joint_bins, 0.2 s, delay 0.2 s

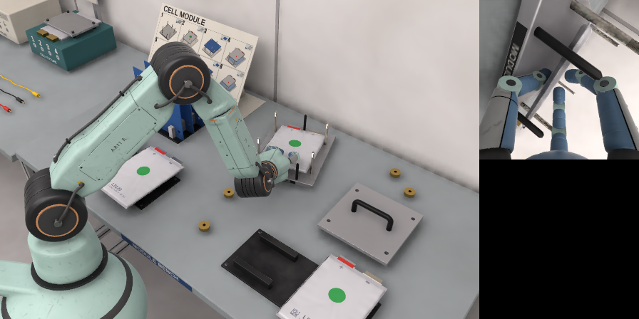R joints 60 43 115 -52 -60 20, 404 -444 51, 88 -24 -41, 40 -11 91, 20, tips 0 -19 148, 15 9 147, -15 9 146. Torso joints 255. Base. Camera -670 -507 991, 74 13 -66, 16 -99 -2

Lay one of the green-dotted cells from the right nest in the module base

133 120 135 115 138 135 33 128 129 128 128 128 128 128 128 128 128 128 128 128
